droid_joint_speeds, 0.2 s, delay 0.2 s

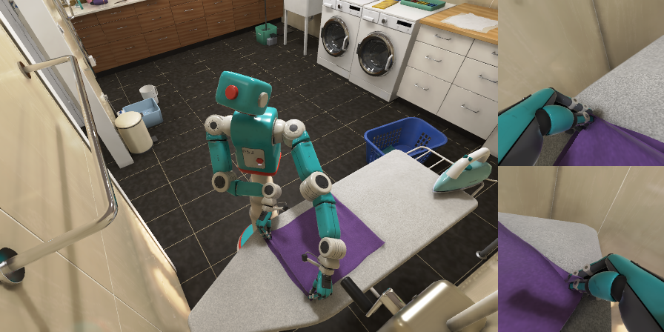R joints 45 -8 -77 89 163 96 -59, 350 115 898, 44 37 -82, 78 -60 14, 0, tips 9 28 83, 17 34 83, 2 33 85, -8 29 81, -18 30 72. L joints 70 33 -56 22 96 -37 -5, 516 282 895, 22 -42 -88, -94 -33 -7, 0, tips 11 -28 83, 14 -35 84, 2 -29 83, -8 -28 80, -18 -31 72. Torso joints 374. Camera 816 242 1771, -65 -24 -72, -25 96 -9

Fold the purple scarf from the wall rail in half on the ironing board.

[0.01, 0.11, 0.03, 0.23, 0.00, 0.14, -0.08, 0.60, 0.000, -0.011, 0.000, -0.003, 0.009, -0.003, 0.003, 0.009, -0.002, 0.000, 0.000, 0.000, -0.001, 0.012, -0.001, -0.04, 0.21, -0.12, 0.43, -0.15, 0.00, 0.39, 0.21, 0.000, 0.018, -0.008, 0.001, -0.018, -0.005, 0.000, -0.003, -0.005, 0.000, -0.014, -0.001, 0.003, -0.007, 0.000, 0.000]
